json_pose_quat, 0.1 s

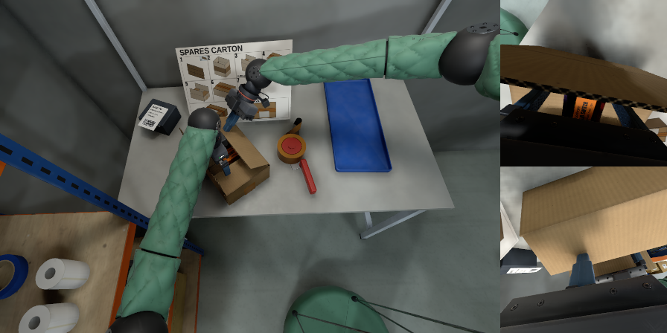R 895 1 155, -8 71 -70, -100 -5 6, 0. L 829 83 106, 0 0 -100, 100 4 0, 109. Base. Camera 414 157 845, 40 -19 -90, -52 -85 -6
{"right": {"position": [0.895, 0.001, 0.155], "rotation": [0.243, -0.660, 0.645, 0.299], "gripper": 0.000}, "left": {"position": [0.829, 0.083, 0.106], "rotation": [0.001, -0.691, -0.723, 0.000], "gripper": 0.109}, "base": [0.000, 0.000, 0.000]}

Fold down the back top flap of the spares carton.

{"right": {"position": [0.895, 0.002, 0.152], "rotation": [0.243, -0.661, 0.645, 0.299]}, "left": {"position": [0.829, 0.082, 0.105], "rotation": [0.000, -0.692, -0.722, 0.000], "gripper": 0.110}}
